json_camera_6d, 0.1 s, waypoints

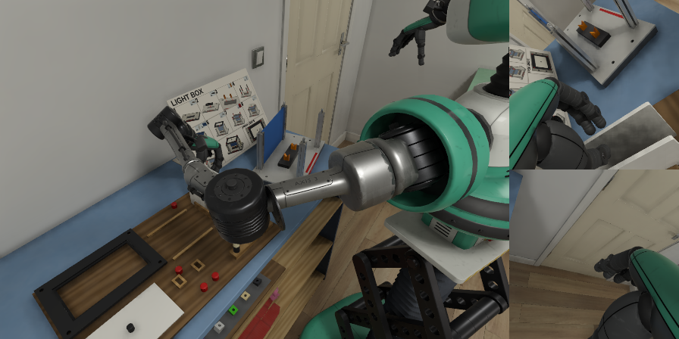R 518 -384 1000, 1 80 60, -48 -53 70, 96, tips 15 -12 123, 21 106 124, 4 106 125, -13 107 122, -28 104 102. L -129 3 861, 1 80 60, -65 46 -60, 18, tips 15 -31 124, 23 -64 126, 6 -63 126, -10 -40 66, -22 -39 59. Base. Camera 1554, -1 -80 -60
{"right": {"position": [0.518, -0.384, 1.000], "rotation": [-0.879, 0.293, -0.376, -0.477, -0.527, 0.704], "gripper": 0.096, "thumb": [0.015, -0.012, 0.123], "index": [0.021, 0.106, 0.124], "middle": [0.004, 0.106, 0.125], "ring": [-0.013, 0.107, 0.122], "little": [-0.028, 0.104, 0.102]}, "left": {"position": [-0.129, 0.003, 0.861], "rotation": [0.760, 0.386, -0.522, -0.649, 0.465, -0.602], "gripper": 0.018, "thumb": [0.015, -0.031, 0.124], "index": [0.023, -0.064, 0.126], "middle": [0.006, -0.063, 0.126], "ring": [-0.010, -0.040, 0.066], "little": [-0.022, -0.039, 0.059]}, "base": [0.000, 0.000, 0.000]}

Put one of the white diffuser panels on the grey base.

{"right": {"position": [0.518, -0.384, 0.999], "rotation": [-0.879, 0.292, -0.376, -0.476, -0.529, 0.703], "gripper": 0.096, "thumb": [0.015, -0.012, 0.123], "index": [0.021, 0.106, 0.124], "middle": [0.004, 0.106, 0.125], "ring": [-0.013, 0.107, 0.122], "little": [-0.028, 0.104, 0.102]}, "left": {"position": [-0.129, 0.003, 0.861], "rotation": [0.760, 0.387, -0.522, -0.649, 0.465, -0.602], "gripper": 0.005, "thumb": [0.015, -0.037, 0.124], "index": [0.023, -0.056, 0.126], "middle": [0.006, -0.056, 0.126], "ring": [-0.010, -0.041, 0.066], "little": [-0.021, -0.039, 0.060]}, "base": [0.000, 0.000, 0.000]}
